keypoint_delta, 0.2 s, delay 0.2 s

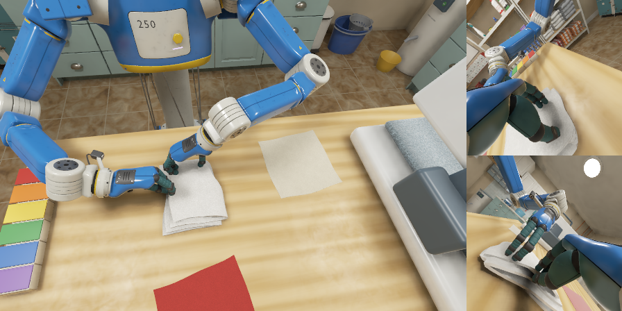R -124 584 249, 57 82 4, 82 -58 5, 3, tips 15 30 125, 21 47 125, 4 47 126. L -86 599 323, 0 100 -1, 97 0 24, 53, tips 15 -13 124, 21 -80 125, 4 -83 126. Base. Camera 1532, 6 85 52, 100 -7 0

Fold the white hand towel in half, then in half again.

R500500499503499501496504501t500513497i499494498m501496498 L503495501493501498502500500t500499500i500500500m500504499
